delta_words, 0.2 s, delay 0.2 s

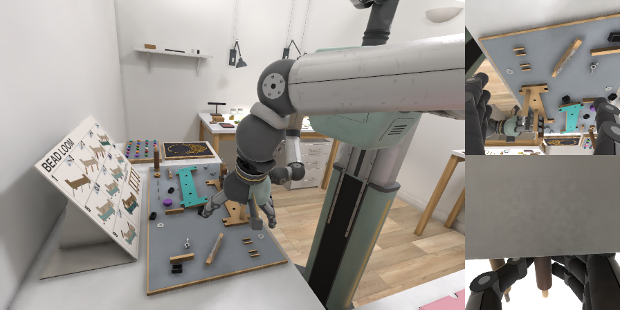R 6 401 750, -95 1 -30, 30 0 -95, 17, tips 0 -18 145, 23 16 146, 0 16 146, -23 16 146. L 43 308 421, -4 91 41, -100 0 -8, 126, tips 0 76 145, 23 -74 147, 0 -74 147, -23 -74 147. Camera 456, 3 37 93, 100 -9 0

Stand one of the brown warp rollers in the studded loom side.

R left 1 down 3 close 14t500507498i500497499m500496499r500496499 L right 0
